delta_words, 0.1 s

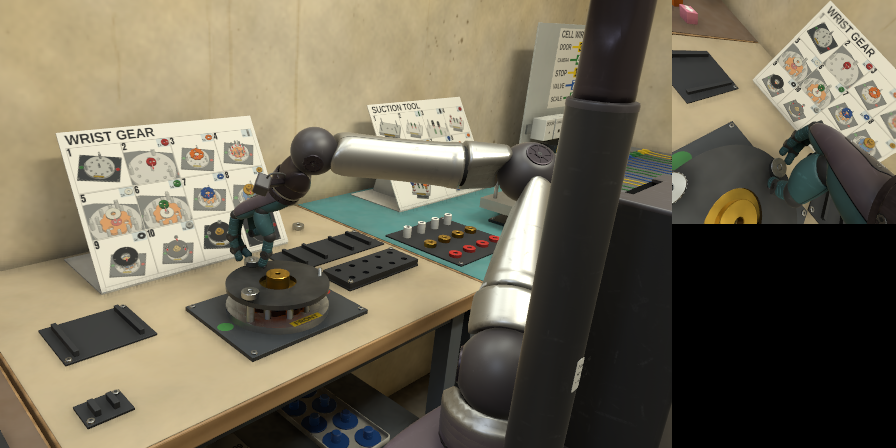R -130 411 944, 0 100 0, -87 0 50, 31, tips 18 22 124, 19 73 126, 5 64 123, -10 42 57, -22 41 52. Base. Camera 1338, 2 34 94, 100 -5 0

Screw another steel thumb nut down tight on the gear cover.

R left 1 near 2 tipaway 0 open 14t498494500i503501499m502515502r500498506l501499505 B500500500
